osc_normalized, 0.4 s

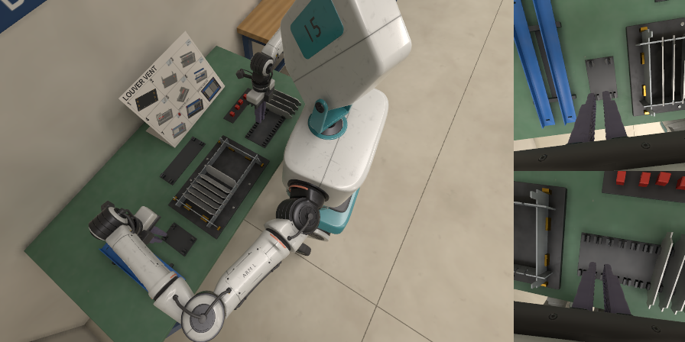R 350 -134 103, 2 15 -99, -13 -98 -15, 13. L 440 460 155, 0 0 -100, -13 -99 0, 13. Base. Camera 53 379 929, 23 -32 -92, -90 -43 -7

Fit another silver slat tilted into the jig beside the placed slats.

[-0.105, -0.549, -0.032, -0.154, 0.024, -0.003, 0.79, 0.000, 0.000, 0.000, 0.000, 0.000, 0.000, 0.79, 0.000, 0.000, 0.000]
